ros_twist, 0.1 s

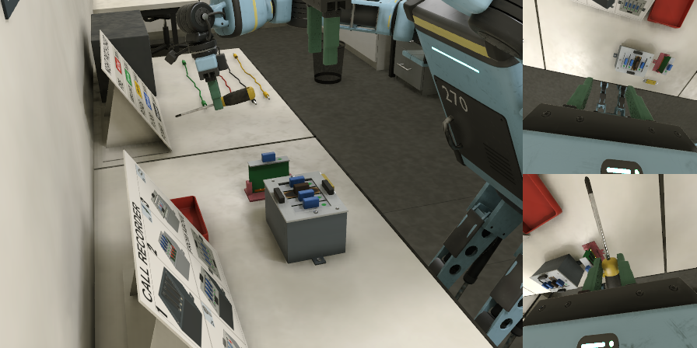R 588 -325 197, -15 18 -97, -18 -97 -15, 26. L 490 140 445, 0 0 -100, 0 -100 0, 60. Base. Camera 794 965 702, -20 -85 -48, -97 25 -4

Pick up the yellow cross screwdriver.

right_twist: {linear: {x: -0.049, y: 0.099, z: 0.033}, angular: {x: 0.38, y: 0.35, z: -0.36}}
right_gripper: {position: 0.000}
left_twist: {linear: {x: -0.001, y: -0.059, z: -0.007}, angular: {x: 0.00, y: 0.00, z: 0.00}}
left_gripper: {position: 0.060}
cmd_vel: {linear: {x: 0.000, y: 0.000}, angular: {z: 0.00}}
